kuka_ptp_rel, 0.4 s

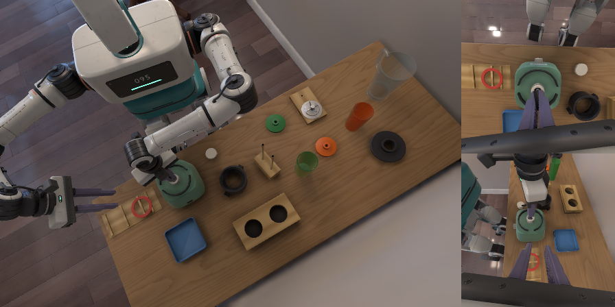R joints 101 61 -80 97 -56 87 -49, 452 -205 267, 0 54 -84, 100 0 0, 30. L joints 107 6 -96 89 -73 86 104, 410 -39 163, 0 0 -100, -37 93 0, 4. Torso joints 284. Base. Camera 712 188 1067, -33 -1 -95, 30 95 -11

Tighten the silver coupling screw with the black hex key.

L: PTP_REL {A1 -2.67, A2 0.39, A3 3.04, A4 0.30, A5 -2.85, A6 2.41, A7 -39.84}
L: GRIP(0.0)
